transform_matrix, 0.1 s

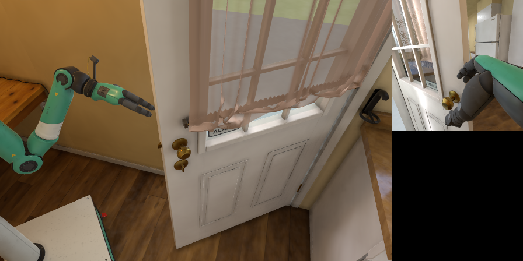R 604 -113 1171, 71 -15 -69, 15 -92 36, 99, tips 21 -2 153, 30 118 155, 6 118 155. Camera 419 -849 1807, 34 60 -72, 87 -49 1
matrix: 0.689 0.148 0.710 0.604 0.354 -0.923 -0.151 -0.113 0.633 0.355 -0.688 1.171; gripper: 0.099; thumb: 0.021 -0.002 0.153; index: 0.030 0.118 0.155; middle: 0.006 0.118 0.155

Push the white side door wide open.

matrix: 0.707 0.140 0.693 0.643 0.396 -0.890 -0.224 -0.112 0.586 0.433 -0.685 1.204; gripper: 0.100
